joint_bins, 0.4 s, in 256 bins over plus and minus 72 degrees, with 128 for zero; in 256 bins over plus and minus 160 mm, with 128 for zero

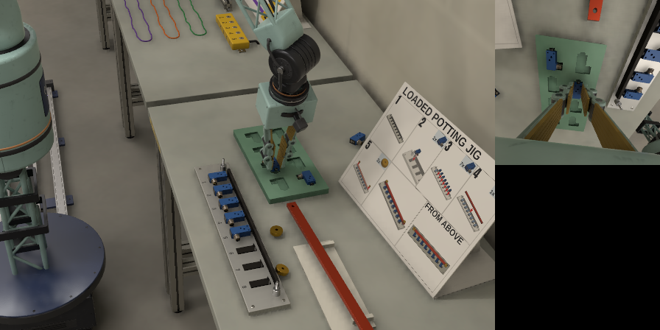R joints 41 55 91 15 45 36, 675 -486 904, 0 25 -97, -100 -1 -1, 20. Torso joints 227. Base. Camera 179 -1823 1957, 24 76 -60, 96 -29 2

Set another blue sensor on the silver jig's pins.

130 124 125 120 134 113 12 128 128 128 128
